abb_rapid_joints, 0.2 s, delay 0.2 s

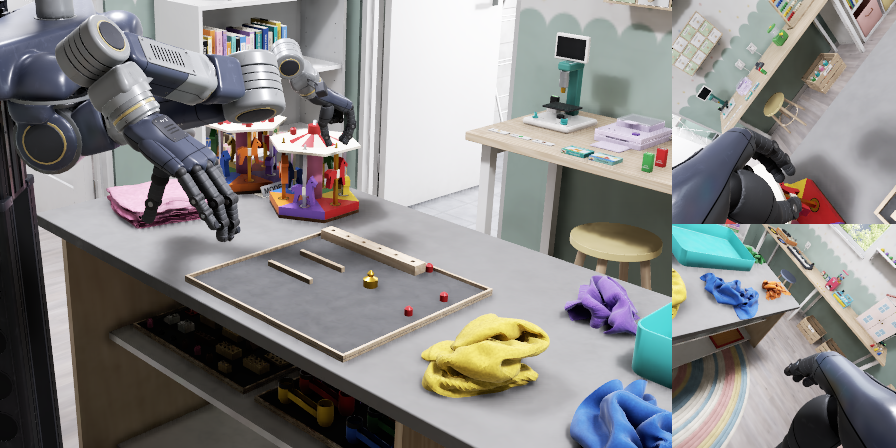R joints 3 106 62 109 -76 -112 -86, 298 -469 386, 1 0 -100, 94 -34 2, 96, tips 15 -12 123, 21 106 124, 4 106 125, -13 107 122, -28 104 102. L joints 78 59 -60 94 31 -84 22, 459 527 218, 0 17 -99, -86 -51 -9, 22, tips 15 -28 125, 24 -66 126, 6 -66 126, -10 -40 66, -21 -39 60. Torso joints 576. Base. Camera 502 -1612 816, -2 94 -35, 100 3 2
T_ROB_R: MoveAbsJ [3.4,105.7,61.6,109.0,-76.1,-112.3,-86.3], vmax, fine, tool0;
T_ROB_R: g_MoveTo 96.0;
T_ROB_R: Set_thumb [15.0,-12.1,123.1];
T_ROB_R: Set_index [21.1,105.7,124.2];
T_ROB_R: Set_middle [4.0,106.3,125.3];
T_ROB_R: Set_ring [-12.5,106.7,121.6];
T_ROB_R: Set_little [-28.1,104.4,102.2];
T_ROB_L: MoveAbsJ [77.9,59.2,-59.9,94.1,31.1,-84.0,22.0], vmax, fine, tool0;
T_ROB_L: g_MoveTo 22.5;
T_ROB_L: Set_thumb [15.1,-28.3,124.8];
T_ROB_L: Set_index [24.1,-65.6,125.8];
T_ROB_L: Set_middle [6.2,-66.0,125.8];
T_ROB_L: Set_ring [-9.8,-40.0,66.2];
T_ROB_L: Set_little [-21.0,-39.3,59.6];
Set_torso [576.5];
Set_base [0.0,0.0,0.0];

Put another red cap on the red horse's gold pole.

T_ROB_R: MoveAbsJ [3.5,105.7,61.7,109.0,-76.0,-112.3,-86.4], vmax, fine, tool0;
T_ROB_R: Set_thumb [14.9,-12.0,123.1];
T_ROB_L: MoveAbsJ [65.4,56.2,-63.9,94.2,21.9,-87.0,37.6], vmax, fine, tool0;
T_ROB_L: g_MoveTo 22.3;
T_ROB_L: Set_thumb [15.3,-29.0,124.8];
T_ROB_L: Set_index [24.1,-65.8,125.8];
T_ROB_L: Set_middle [6.2,-66.1,125.8];
T_ROB_L: Set_ring [-9.8,-40.2,66.3];
T_ROB_L: Set_little [-21.0,-39.3,60.0];
Set_base [0.0,-0.1,0.0];
